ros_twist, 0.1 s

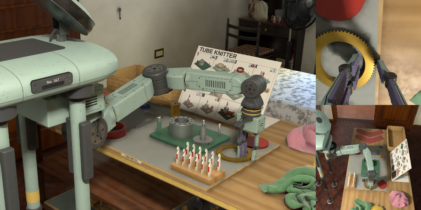R 677 -328 31, 0 0 -100, 0 -100 0, 36. Base. Camera -648 -1124 763, 69 64 -34, 68 -73 1

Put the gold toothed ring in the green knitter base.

twist: {linear: {x: 0.001, y: -0.001, z: 0.005}, angular: {x: 0.00, y: 0.00, z: 0.00}}
gripper: {position: 0.000}
cmd_vel: {linear: {x: 0.000, y: 0.000}, angular: {z: 0.00}}
